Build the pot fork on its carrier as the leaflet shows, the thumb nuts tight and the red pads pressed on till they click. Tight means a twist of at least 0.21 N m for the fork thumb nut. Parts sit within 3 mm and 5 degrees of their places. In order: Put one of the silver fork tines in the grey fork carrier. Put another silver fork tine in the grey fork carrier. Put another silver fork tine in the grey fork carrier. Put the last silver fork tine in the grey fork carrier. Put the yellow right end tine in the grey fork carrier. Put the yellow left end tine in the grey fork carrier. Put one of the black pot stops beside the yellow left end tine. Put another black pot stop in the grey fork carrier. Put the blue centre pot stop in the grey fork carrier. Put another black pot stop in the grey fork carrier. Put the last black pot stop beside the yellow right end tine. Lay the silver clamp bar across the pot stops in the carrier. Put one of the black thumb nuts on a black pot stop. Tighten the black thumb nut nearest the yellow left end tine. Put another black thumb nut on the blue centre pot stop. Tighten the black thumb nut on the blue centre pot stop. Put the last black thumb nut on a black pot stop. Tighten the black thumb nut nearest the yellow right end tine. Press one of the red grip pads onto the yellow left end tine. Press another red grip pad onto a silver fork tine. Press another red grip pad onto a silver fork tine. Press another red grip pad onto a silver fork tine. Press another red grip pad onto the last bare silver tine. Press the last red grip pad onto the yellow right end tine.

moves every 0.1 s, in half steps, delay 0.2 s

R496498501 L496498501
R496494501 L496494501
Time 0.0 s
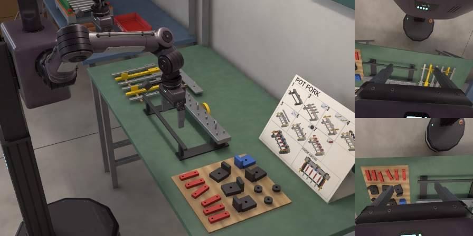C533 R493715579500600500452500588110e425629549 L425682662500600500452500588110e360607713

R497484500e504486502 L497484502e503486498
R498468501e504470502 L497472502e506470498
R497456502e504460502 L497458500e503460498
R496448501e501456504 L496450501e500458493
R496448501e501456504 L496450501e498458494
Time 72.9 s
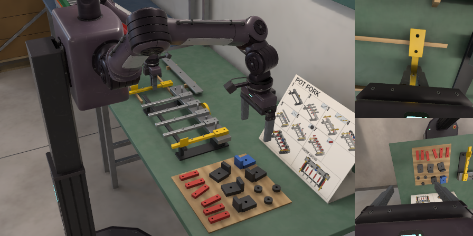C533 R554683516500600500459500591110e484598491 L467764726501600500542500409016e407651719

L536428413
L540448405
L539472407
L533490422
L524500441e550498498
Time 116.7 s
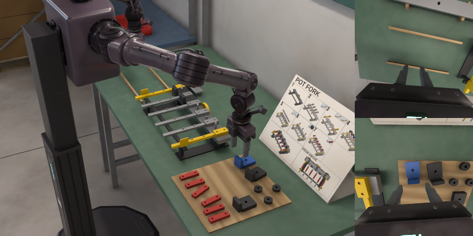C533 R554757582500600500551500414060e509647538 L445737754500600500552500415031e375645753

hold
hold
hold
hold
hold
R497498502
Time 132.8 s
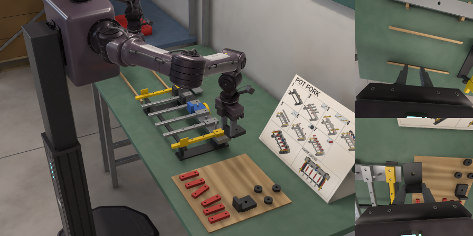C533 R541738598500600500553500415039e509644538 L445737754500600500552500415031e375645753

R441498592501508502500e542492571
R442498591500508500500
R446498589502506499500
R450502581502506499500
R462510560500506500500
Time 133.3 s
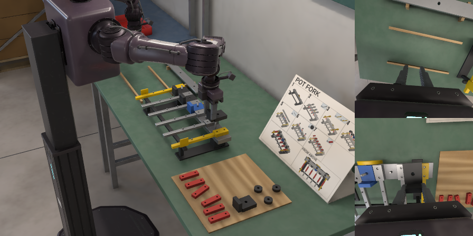C533 R525738624500600499546499411039e519644557 L445737754500600500552500415031e375645753

R474520539
R487528519503502500500
R494532505
R498522497
R500510497
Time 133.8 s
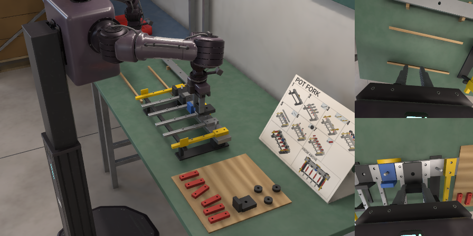C533 R517744637500600500543500410039e522648568 L445737754500600500552500415031e375645753

hold
hold
hold
hold
hold
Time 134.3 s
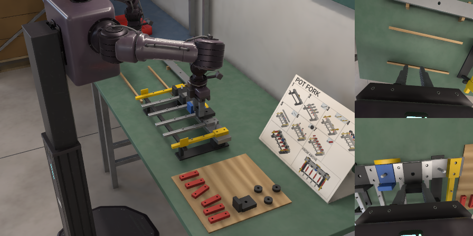C533 R517746637500600500543500410039e522648568 L445737754500600500552500415031e375645753

hold
R499498496
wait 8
R499502496
R499504496
R500510497499498498500
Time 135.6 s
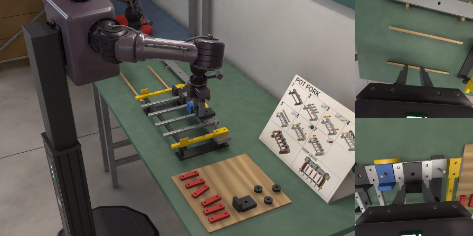C533 R517746636500600500543500410039e522648568 L445737754500600500552500415031e375645753

R499518498
R499520498500500500500e502504513
R498526497
R499528496
R501528494
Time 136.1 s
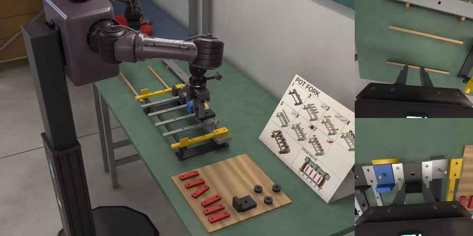C533 R517748636503600498543498410040e523648570 L444737754500600500552500415031e375645753

hold
hold
R501524494
R501516494
R501504494
R499492496
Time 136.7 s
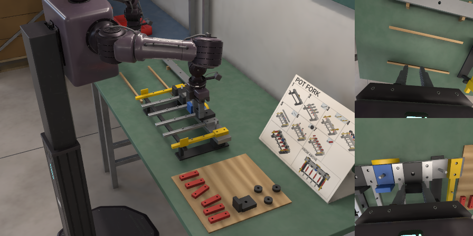C533 R517748636502600498543497410040e523648571 L444737754500600500552500415031e376645753

R498486497
R496484498
R496488498
hold
hold
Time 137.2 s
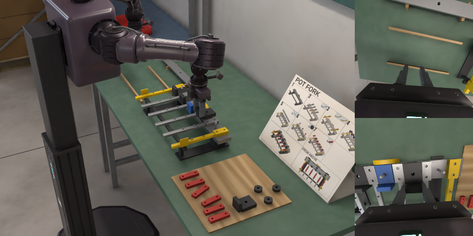C533 R518745636500600500544500410039e522647568 L445737754500600500552500415031e375645753

hold
hold
hold
hold
hold
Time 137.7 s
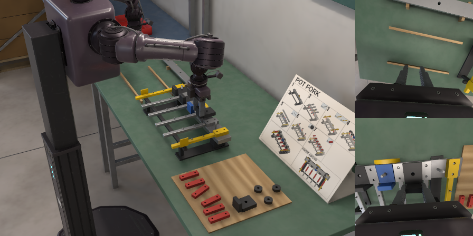C533 R518745636500600500543500410039e522647568 L445737754500600500552500415031e375645753

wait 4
R497500500
hold
R497504500
R498512497
R498518497
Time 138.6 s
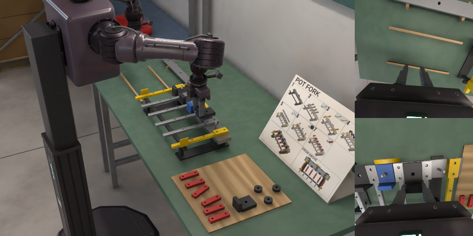C533 R517745636500600500543500410039e522648569 L445737754500600500552500415031e375645753

R499522498
R499520498
R500514497
R499508498
hold
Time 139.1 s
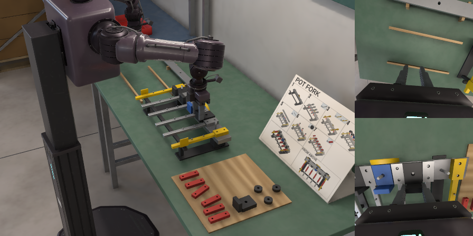C533 R517751636500600500544500410039e522650570 L445737754500600500552500415031e375645753

R498502497
hold
hold
R498502497500500503514
hold
hold
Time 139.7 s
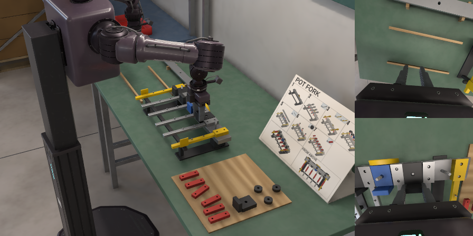C533 R517751636500600500543500410039e522650570 L445737754500600500552500415031e375645753

hold
hold
hold
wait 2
R499492498
R500480497500500497500
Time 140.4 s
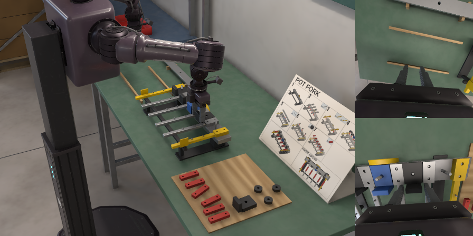C533 R517751636499600500543500410053e522650570 L445737754500600500552500415031e375645753

R499464496
R500456490500500500507
R504466472
R511484450
R519496424e482492434
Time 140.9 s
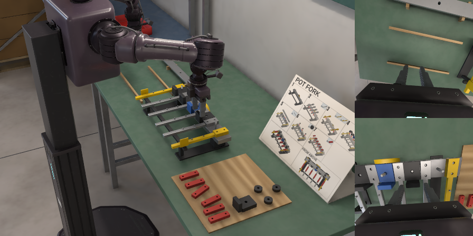C533 R518743634500600500543500410053e522647565 L445737754500600500552500415031e375645753

R525498405e469490419
R527500397e460496410
R524500394e451500412
R526500392
R525500395
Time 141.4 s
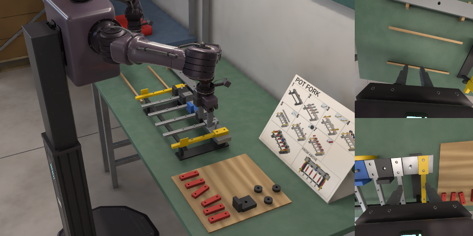C533 R525743609500600500543500410060e512645542 L445737754500600500552500415031e375645753

R527498397499498498500
R528498396
R527498394500500500500
R525500395
R525500395
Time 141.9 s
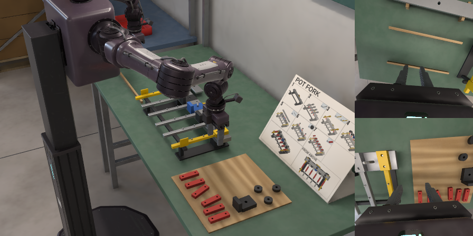C533 R533743580500600500544500410060e494647523 L445737754500600500552500415031e375645753

R525498395
R527498397
R525500395e469510488
R525500395
R526504400
